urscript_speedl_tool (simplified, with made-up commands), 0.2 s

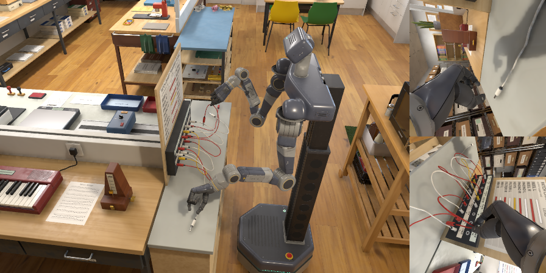R 37 980 1588, -67 71 24, -33 0 -94, 0, tips 15 39 125, 17 53 126, 6 45 63, -10 43 56, -22 42 51. L -56 1145 950, -32 71 -63, 92 7 -39, 13, tips 15 -27 124, 15 -66 125, 7 -44 75, -10 -40 66, -22 -39 59. Base. Camera 1222, 0 61 79, 100 1 0

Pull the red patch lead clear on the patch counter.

right: speedl(in_tool([0.000, 0.000, 0.000, 0.00, 0.00, 0.00]), a=5)
right: rq_move(255)
right: set_thumb([0.000, 0.000, 0.000])
right: set_index([0.000, 0.000, 0.000])
right: set_middle([0.000, 0.000, 0.000])
right: set_ring([0.000, 0.000, 0.000])
right: set_little([0.000, 0.000, 0.000])
left: speedl(in_tool([0.039, 0.029, 0.089, -0.05, -0.03, -0.25]), a=5)
left: rq_move(221)
left: set_thumb([0.000, 0.000, 0.000])
left: set_index([0.000, 0.000, 0.000])
left: set_middle([0.000, 0.000, 0.000])
left: set_ring([0.000, 0.000, 0.000])
left: set_little([0.000, 0.000, 0.000])
set_base([0.000, 0.000, 0.00])
